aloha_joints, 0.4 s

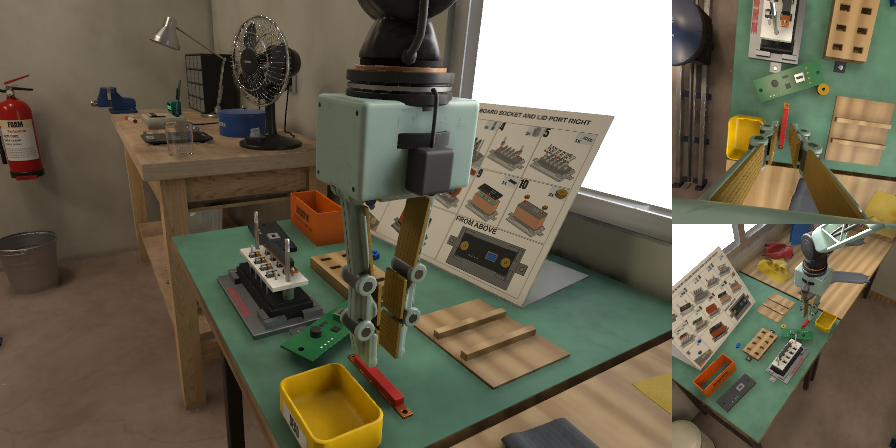R joints 27 55 80 1 46 63, 854 -412 60, 0 1 -100, 100 0 0, 21. Torso joints 155. Camera 620 -736 325, 46 82 -34, 88 -48 2
[0.467, 0.962, 1.390, 0.011, 0.799, 1.096, 0.12, 0.155]

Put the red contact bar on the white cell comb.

[0.465, 0.988, 1.398, -0.001, 0.757, 1.107, 0.12, 0.155]
